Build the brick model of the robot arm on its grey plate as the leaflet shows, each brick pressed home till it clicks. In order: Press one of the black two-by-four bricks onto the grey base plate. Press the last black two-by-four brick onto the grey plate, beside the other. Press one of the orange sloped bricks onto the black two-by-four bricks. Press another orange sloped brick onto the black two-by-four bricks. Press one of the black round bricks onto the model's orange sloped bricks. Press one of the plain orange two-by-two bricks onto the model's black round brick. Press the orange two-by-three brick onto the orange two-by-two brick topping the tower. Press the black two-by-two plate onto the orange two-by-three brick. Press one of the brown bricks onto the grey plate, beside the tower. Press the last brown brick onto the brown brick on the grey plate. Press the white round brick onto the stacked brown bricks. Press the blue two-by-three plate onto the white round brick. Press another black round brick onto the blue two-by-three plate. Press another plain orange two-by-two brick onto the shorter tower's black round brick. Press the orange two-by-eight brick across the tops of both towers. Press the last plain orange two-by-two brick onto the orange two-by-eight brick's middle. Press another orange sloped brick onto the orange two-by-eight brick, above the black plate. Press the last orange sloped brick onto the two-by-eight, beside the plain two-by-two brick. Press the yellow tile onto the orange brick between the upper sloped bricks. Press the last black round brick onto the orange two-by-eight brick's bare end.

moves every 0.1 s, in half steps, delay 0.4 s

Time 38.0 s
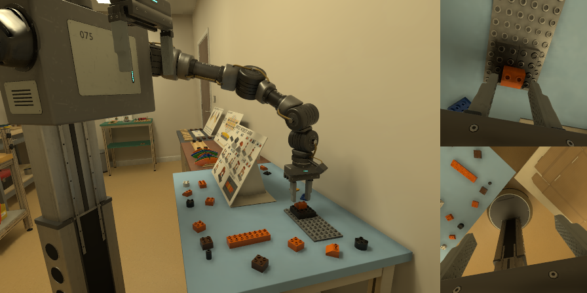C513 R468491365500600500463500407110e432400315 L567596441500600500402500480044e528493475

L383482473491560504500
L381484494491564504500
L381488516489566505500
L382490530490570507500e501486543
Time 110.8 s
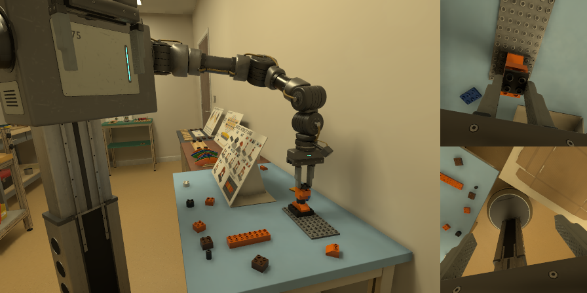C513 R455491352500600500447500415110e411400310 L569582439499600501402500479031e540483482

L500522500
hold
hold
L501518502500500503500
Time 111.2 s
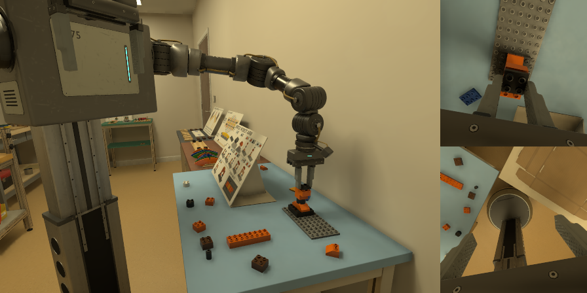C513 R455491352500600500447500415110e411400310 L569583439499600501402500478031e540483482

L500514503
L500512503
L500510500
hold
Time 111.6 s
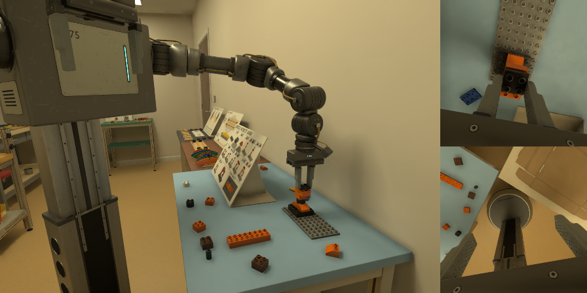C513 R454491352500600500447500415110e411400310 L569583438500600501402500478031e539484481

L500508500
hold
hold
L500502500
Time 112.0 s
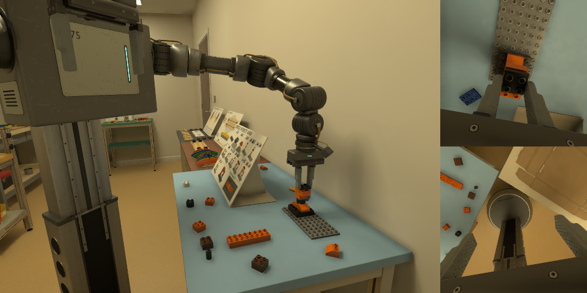C513 R455491352500600500447500415110e411400310 L569583438499600501402499478031e539483482

L500496500
L500494500
L500494500
L499498498
L499502498
L500506500
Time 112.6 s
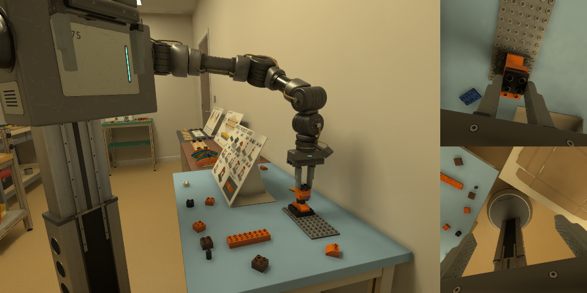C513 R455491352500600500447500415110e411400310 L569583438499600501402499478031e540483482

L500508500
L500510500
L500512500
L498514501
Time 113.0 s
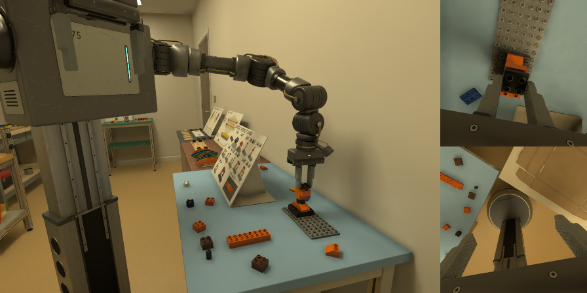C513 R455491352500600500447500415110e411400310 L569582438499600500402499478031e540483482

L498518501
L501518502500500500500
hold
L501510502
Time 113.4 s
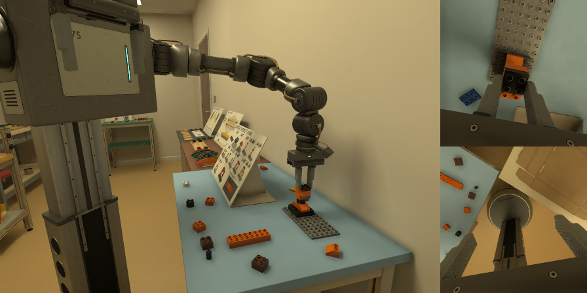C513 R455491352500600500447500415110e411400310 L569583438499600500402499478031e539484481

L501506502
L500504500
L500502500
hold
hold
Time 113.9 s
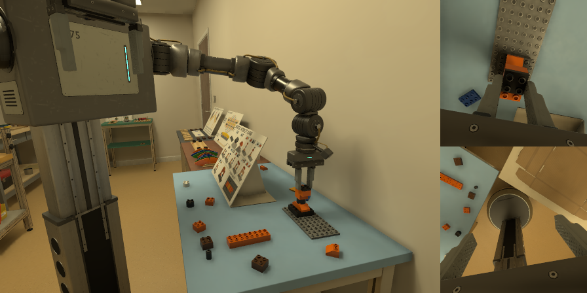C513 R455491352500600500447500415110e411400310 L569584438500600500402500478031e539484481

L500502500500500500513
hold
hold
hold
L500496500
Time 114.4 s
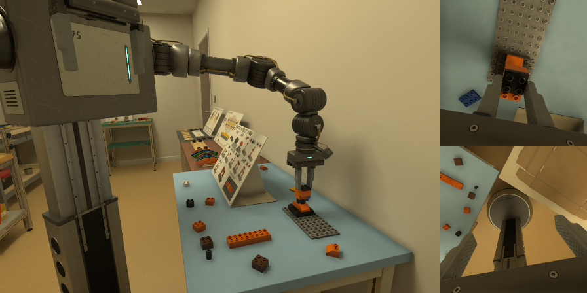C513 R455491352500600500447500415110e411400310 L569584438499600500402499478031e539484482

L498480501
L496464498502500499500
L486456480502496499500e503470498
L471460459500490500508e504474485
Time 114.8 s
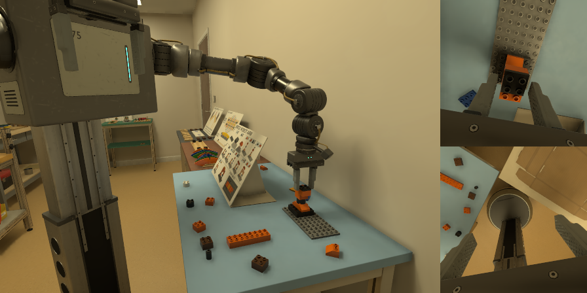C513 R455491352500600500447500415110e411400310 L569584438499600500402499478044e539484482

L450478430500482500500
L437496412500476500500
L427508400500470500500
L428508402500466500500
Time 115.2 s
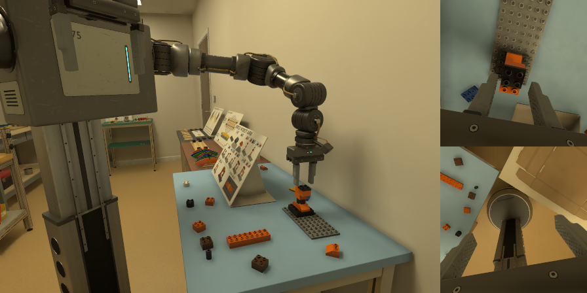C513 R455491352500600500447500415110e411400310 L568579437500600501403500477044e540481482

L426510403500464500500e492518423
L427512404500464500500
L426514406500464500500
L423520405498464501500e477520413
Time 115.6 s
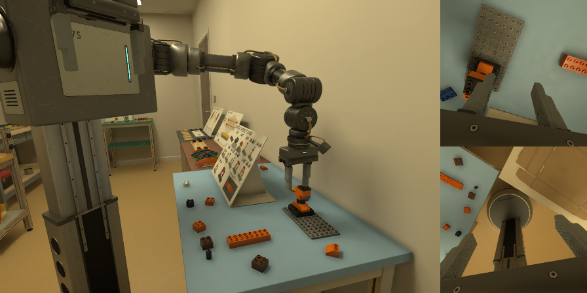C513 R455491352500600500447500415110e411400310 L557576421500600501407500462052e540482473

L424528410498466501500e472516409
L425534411500470500500e465522409
L433540423500476500500e462532419
L446540438500484500500
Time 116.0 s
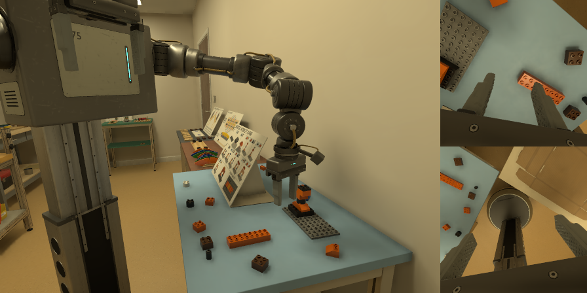C513 R455491352500600500447500415110e411400310 L542579402500600501420500441052e538486456

L464536459499492498500
L479530478
L493520493
L498512497498500501500
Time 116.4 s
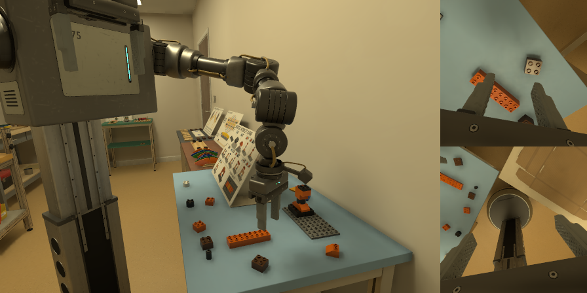C513 R455491352500600500447500415110e411400310 L529584386500600501433500426052e531491438

L500506500
hold
hold
hold
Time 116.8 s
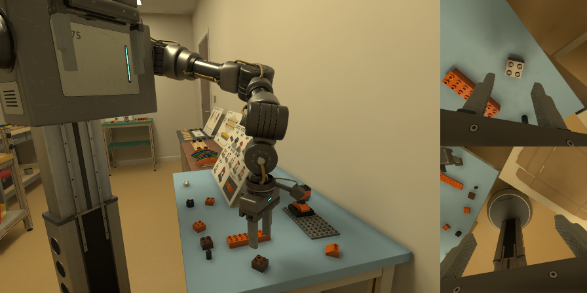C513 R455491352500600500447500415110e411400310 L522591378500600500437501423052e527496432

L500522500
L500546500
L498562501
L500560500
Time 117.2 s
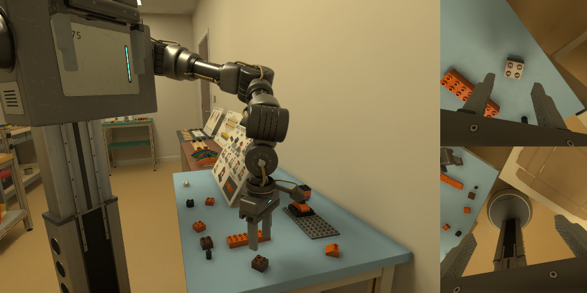C513 R455491352500600500447500415110e411400310 L522592378500600500437500423052e527496432

L500546500
L500532500
L500516500
L500510500
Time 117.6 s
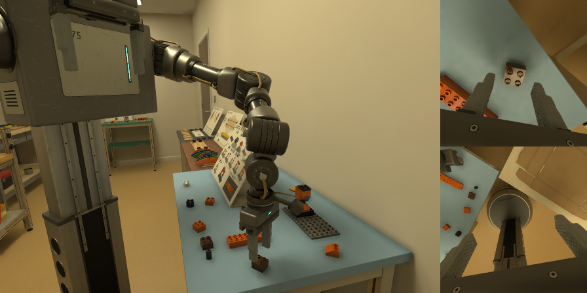C513 R455491352500600500447500415110e411400310 L522601378500600500437500422052e524501431

L500504500500498500500
hold
hold
L500500500500500500468
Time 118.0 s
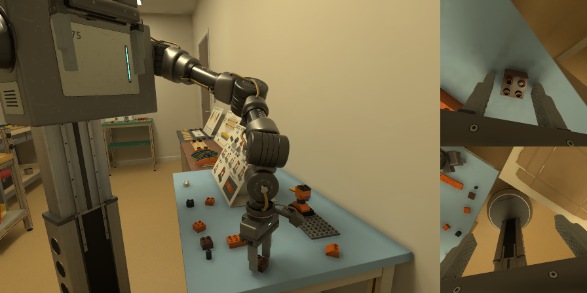C513 R455491352500600500447500415110e411400310 L522607378500600500437500423052e522506430

hold
hold
hold
hold
hold
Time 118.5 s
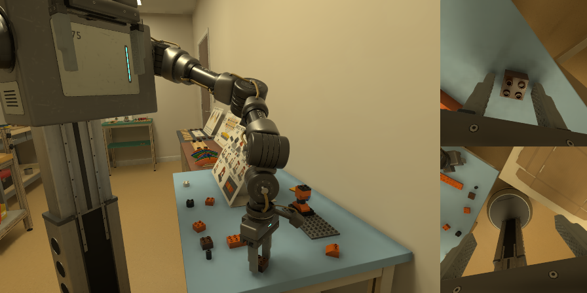C513 R455491352500600500447500415110e411400310 L522608378500600500437500422052e521506430

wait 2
L500482500
L501462502
L513440508500504500500e527458518
L529434524500508500500e536448526
